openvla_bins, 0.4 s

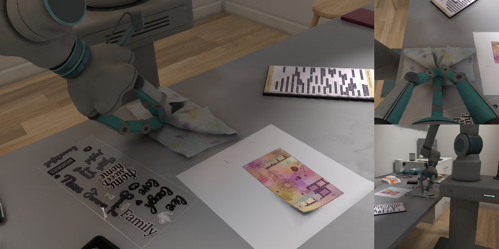R -54 -17 692, 57 40 72, 21 77 -60, 0, tips 0 -8 179, 10 4 181, -7 7 179. Camera 404, -9 -82 -57

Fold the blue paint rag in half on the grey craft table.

129 127 128 128 128 128 55 128 126 130 131 130 131 125 130 132
